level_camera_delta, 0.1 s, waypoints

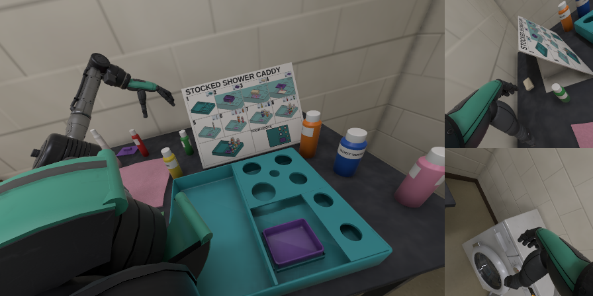R 511 219 -95, 15 97 -21, 81 0 58, 82, tips 15 -2 124, 21 95 125, 3 95 125, -13 95 121, -27 96 106. L -299 207 621, 3 99 11, -87 8 -48, 96, tips 15 12 123, 21 -106 124, 4 -106 125, -13 -107 122, -28 -104 102. Base. Head 54 29. Camera 406, -11 58 81, 98 18 0

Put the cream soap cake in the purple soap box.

R500501501499500500501t500500500i500501500m500499500r500500500l500500500 L515569555501500501500 B500500500 E499500
